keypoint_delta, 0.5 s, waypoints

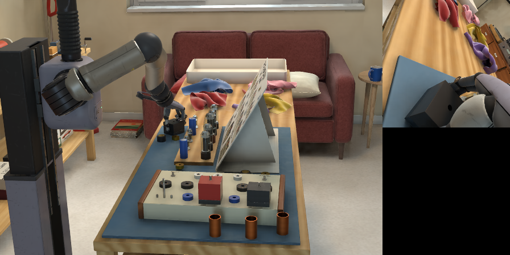R -80 685 2083, 0 100 0, 70 0 72, 52, tips 13 6 105, 20 70 106, 5 70 105, -8 33 55. Base. Camera 718, -1 31 95, 100 3 0

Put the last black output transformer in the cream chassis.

R500475499511500513488500489t503540490i499481497m500480495r500500496 B500500500
